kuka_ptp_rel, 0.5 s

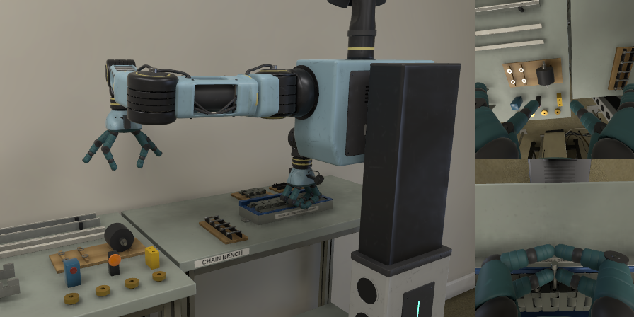R joints 58 29 -92 120 58 -88 2, 297 -40 27, -2 0 -100, 0 100 0, 0, tips 19 -7 108, 19 7 108, -19 8 109, -19 -9 109. L joints 89 96 -82 109 -88 96 -83, 372 474 221, 0 0 -100, -11 -99 0, 112, tips 19 92 115, 19 -92 115, -19 -32 131, -19 31 132. Torso joints 767. Base. Camera -739 828 483, 83 -51 -22, -52 -85 1

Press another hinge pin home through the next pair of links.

R: PTP_REL {A1 0.31, A2 0.05, A3 0.41, A4 -1.00, A5 0.55, A6 0.25, A7 -1.10}
